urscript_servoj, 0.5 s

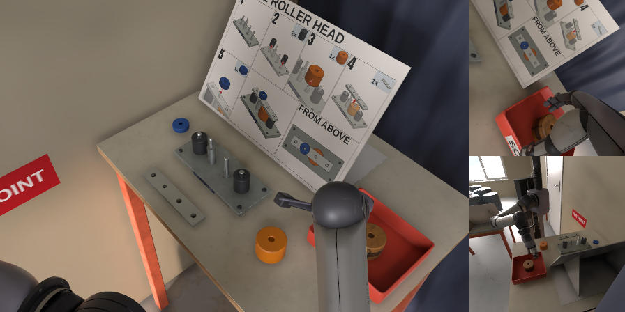R joints 146 110 51 120 -118 -80 33, 411 -410 75, 0 0 -100, 94 -35 0, 69, tips 13 -2 105, 20 80 106, 5 80 105, -8 33 55. Torso joints 667. Base. Camera -60 -356 747, 64 19 -75, 28 -96 0
servoj([2.5494, 1.9134, 0.8921, 2.0930, -2.0605, -1.4036, 0.5815])
rq_move(36)
set_thumb([0.013, -0.002, 0.105])
set_index([0.020, 0.080, 0.106])
set_middle([0.005, 0.080, 0.105])
set_ring([-0.008, 0.033, 0.055])
set_torso([0.667])
set_base([0.000, 0.000, 0.0000])

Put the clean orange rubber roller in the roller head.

servoj([2.5433, 1.9910, 0.9024, 2.3223, -1.8955, -1.3891, 0.3675])
rq_move(35)
set_thumb([0.013, -0.002, 0.104])
set_middle([0.005, 0.081, 0.105])
set_ring([-0.008, 0.033, 0.056])
set_torso([0.664])
set_base([0.000, 0.000, 0.0001])
